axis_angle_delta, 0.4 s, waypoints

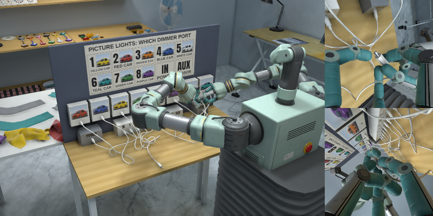R 534 -1 184, 44 80 -42, -87 26 -42, 20, tips 0 29 102, 7 3 148, -16 6 151. L 542 12 171, 20 -67 -71, 20 -68 70, 28, tips 0 22 132, 19 -11 132, -18 -11 132. Base. Camera -650 927 924, 76 -46 -47, -51 -86 0

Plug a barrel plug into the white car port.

right position: 0.0 0.0 0.0; gripper: 0.5; thumb: 0.0 0.0 0.0; index: -0.9 -0.1 -0.4; middle: 0.8 -0.2 -0.3
left position: 2.2 1.0 0.4; gripper: 2.8; thumb: 0.0 0.0 0.0; index: 0.0 0.0 0.0; middle: 0.0 0.0 0.0
base: 0.0 0.0 0.0
